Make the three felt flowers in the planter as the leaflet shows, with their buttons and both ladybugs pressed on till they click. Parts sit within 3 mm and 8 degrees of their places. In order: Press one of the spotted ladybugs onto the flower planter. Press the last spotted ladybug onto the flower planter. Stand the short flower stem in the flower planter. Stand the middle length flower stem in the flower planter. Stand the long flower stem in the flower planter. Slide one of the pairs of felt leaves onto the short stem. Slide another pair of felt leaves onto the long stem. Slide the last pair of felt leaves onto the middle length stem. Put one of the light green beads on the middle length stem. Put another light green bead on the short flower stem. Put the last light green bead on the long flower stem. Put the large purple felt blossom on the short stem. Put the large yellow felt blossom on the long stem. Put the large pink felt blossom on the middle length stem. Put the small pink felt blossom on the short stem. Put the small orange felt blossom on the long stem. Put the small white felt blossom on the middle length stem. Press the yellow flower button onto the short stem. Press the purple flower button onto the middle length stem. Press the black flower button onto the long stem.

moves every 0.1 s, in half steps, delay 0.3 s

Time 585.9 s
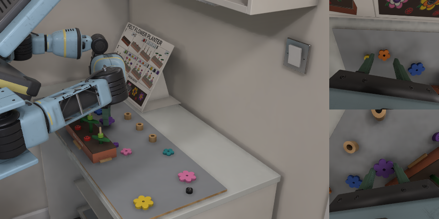C526 R447686609500600501501501400052e461619535 L433686671500600500534500406054e362625642

R501408490
R502416474
R502430454e526452461
R501450432
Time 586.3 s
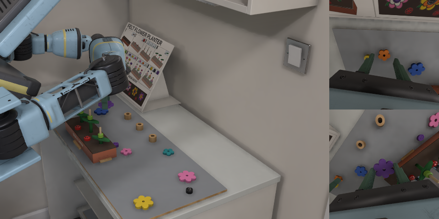C526 R447668609500600501501501400052e461610533 L433686671500600500534500406054e362625642

R500470415498498502500
R503488407
R503496406
R503500406e541486421
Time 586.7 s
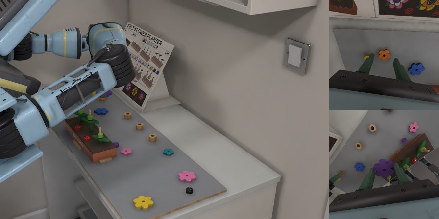C526 R447654597501600501501501400052e467600525 L433686671500600500534500406054e362624641

R503502406
R502506411
R501516421
R502532444
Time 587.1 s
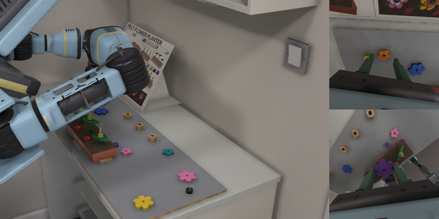C526 R448653577500600500502500400052e477597508 L433686671500600500534500406054e362624641

R500542470
R500540488
R501530496
R500524500
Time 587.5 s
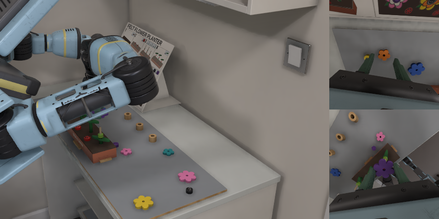C526 R448658562500600500502500400052e483598494 L433686671500600500534500406054e362624641

R500518500
R500514502
R500510502e500498500
hold
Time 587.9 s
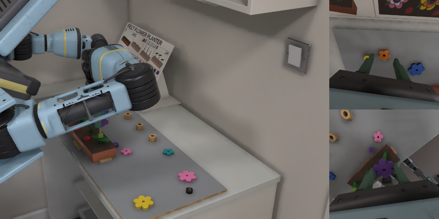C526 R448664561500600500501500400052e484602494 L433686671500600500534500406054e362624641

R500500500
hold
hold
R502502500
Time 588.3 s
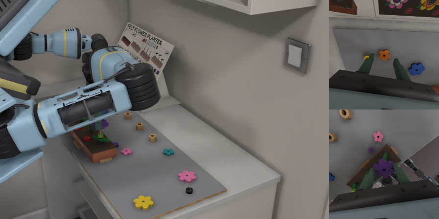C526 R448666561500600500502500400052e484602494 L433686671500600500534500406054e362624641

R502504502
R500506502
R500506502
R500506500
R500504500
R500504500
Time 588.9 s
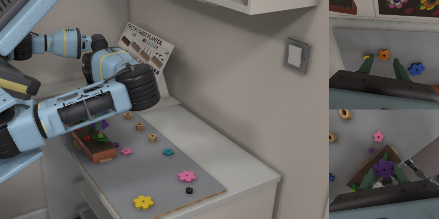C526 R448667562500600500502500400052e484602494 L433686671500600500534500406054e362624641

R500506500
R500506500
R500504500
R500502500
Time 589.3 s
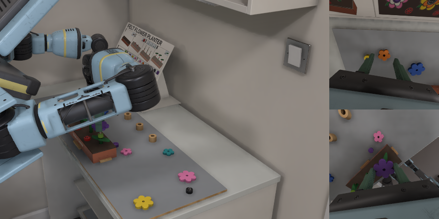C526 R448668562500600500502500400052e485603494 L433686671500600500534500406054e362624641

hold
hold
R500506500
R500512498
R500514498
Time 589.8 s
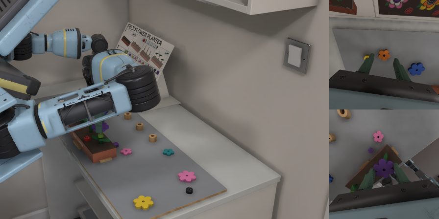C526 R448668562500600500502500400052e485604495 L433686671500600500534500406054e362624641

R502514498
R502514500
R500512500
R500508500
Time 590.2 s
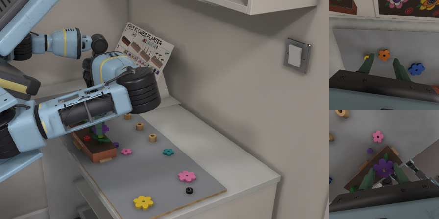C526 R448671561500600500502500400052e485605495 L433686671500600500534500406054e362624641

R500506500
hold
hold
hold
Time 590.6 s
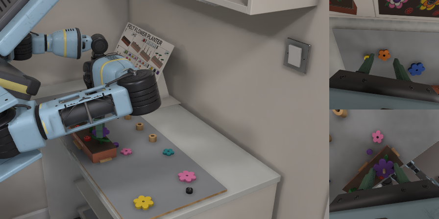C526 R448673561500600500502500400052e485606495 L433686671500600500534500406054e362624641

R500502500500498500516
hold
R500500500500500500500
hold
hold
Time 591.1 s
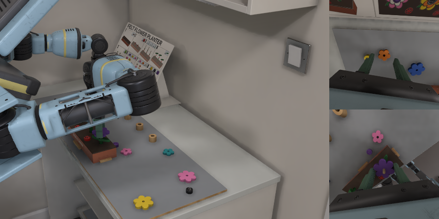C526 R448673561500600500502500400059e485606495 L433686671500600500534500406054e362624641

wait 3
R500486502
R500468500
R505450493
R513444478500502500500e500468468
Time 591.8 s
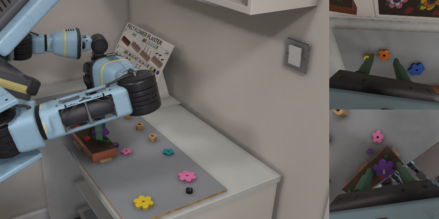C526 R448673561500600500502500400068e485606495 L433686671500600500534500406054e362624641

R527464451500504500500
R540494427500508500500
R548508416500508500500
R550510414500508500500
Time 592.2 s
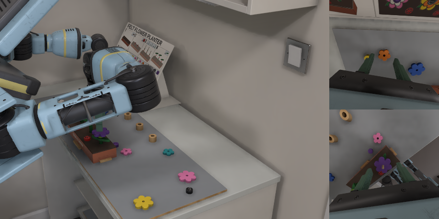C526 R450664560500600500502500400068e485601491 L433686671500600500534500406054e362624641

R548510416498508500500e502514399
R548512416498508500500
R550512416500506500500
R552514414500506500500
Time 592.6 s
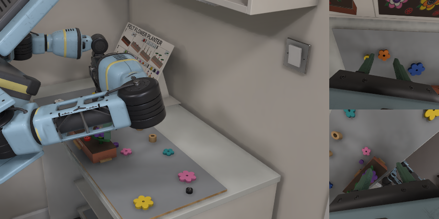C526 R459664542500600501496501400068e488604471 L433686671500600500534500406054e362624641

R552516414498508500500e477528404
R548514416498508500500
R548512416498508500500
R548514414500508500500
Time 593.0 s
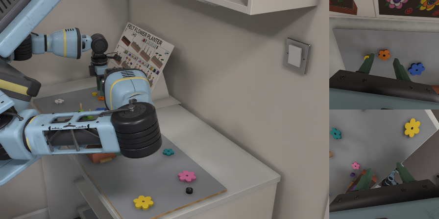C526 R470666524500600501491501400068e486610448 L433685671500600500534500406054e362625642

R546524417500508500500
R540536427498506500500
R529544451498504500500
R515548476
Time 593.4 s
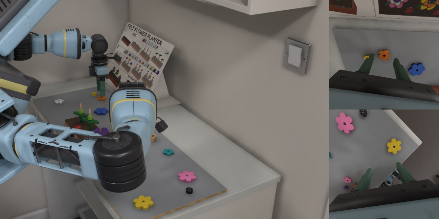C526 R481669506500600500485500401068e478616428 L433686671500600500534500406054e362624641

R505544491
R500534498
R500522502
R500518502
